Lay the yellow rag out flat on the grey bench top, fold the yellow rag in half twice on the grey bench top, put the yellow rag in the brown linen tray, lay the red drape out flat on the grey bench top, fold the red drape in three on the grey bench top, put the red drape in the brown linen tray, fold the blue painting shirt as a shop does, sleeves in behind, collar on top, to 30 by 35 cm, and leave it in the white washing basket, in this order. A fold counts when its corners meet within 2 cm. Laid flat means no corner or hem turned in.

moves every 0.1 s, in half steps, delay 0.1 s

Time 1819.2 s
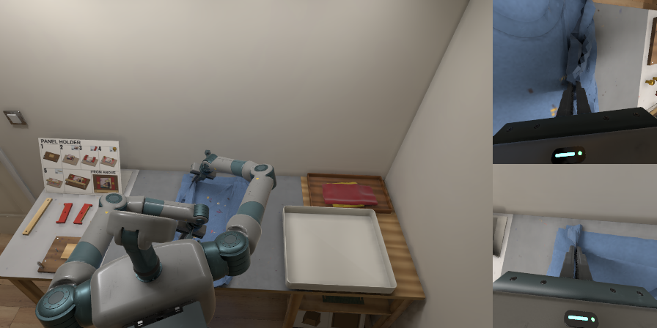C544 R432829553456584532589545503005e521742478 L426829453456590502410456504008e376744438

hold
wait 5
R497496497
hold
hold
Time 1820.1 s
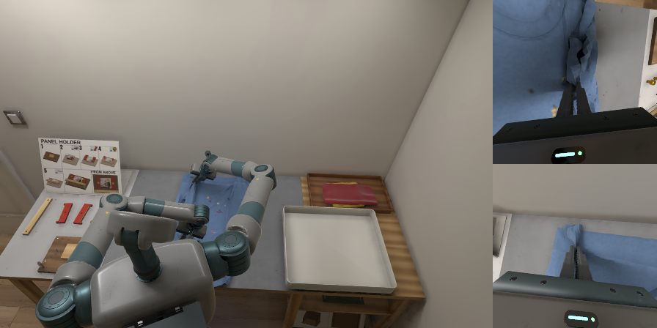C544 R432830553456584532589545503005e521743478 L426830453456590502410456504008e376744438

R499498499500500497529 L498500496500502500526
hold
hold
R501500496500500500500 L499498499
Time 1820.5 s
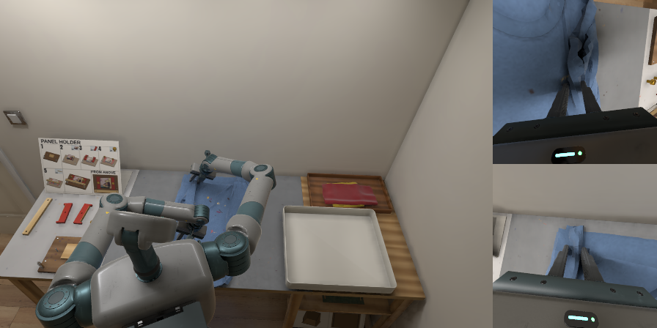C544 R431829553457584531589545504034e520742479 L426830453456590502410456504034e376744438

hold
hold
hold
hold
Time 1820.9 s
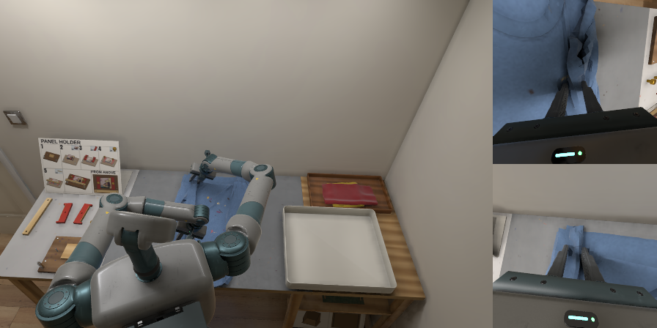C544 R431829553456584531589545504034e520742478 L426830453456590502410456505034e376744438

hold
R503498497500502497510 L506498497500498497510
R507498498500502492500 L511498497501498493500
R513498498499502486500 L517500496499498486500
R518502498499504480500 L521500498499500480500
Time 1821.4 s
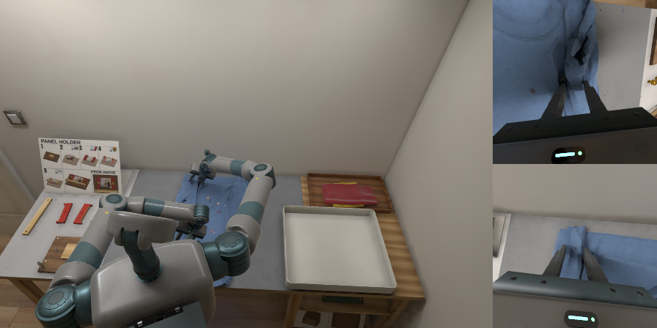C544 R432829553460586532591542503043e520741479 L428830452459591502409459504044e375744438

R524498497499504477500 L527498497499500477500
R528496499499504477500 L531496499499500477500
R532492497499504477500 L534494498497500476500
R534490496500504476500 L535494497499500475500
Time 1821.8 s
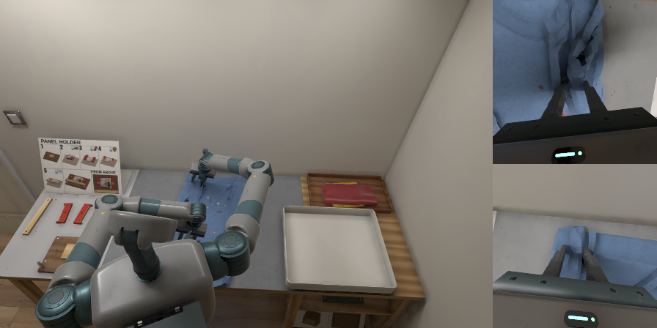C544 R437829553471590532595531500044e518738480 L433830453471596501404471504044e371745437

R536488493499504475500 L535492497499500475500
R535486491499504475500 L534488498500500476500
R533476490499504477500 L533476500499500477500
R529466489499504480500 L531464501499500480500
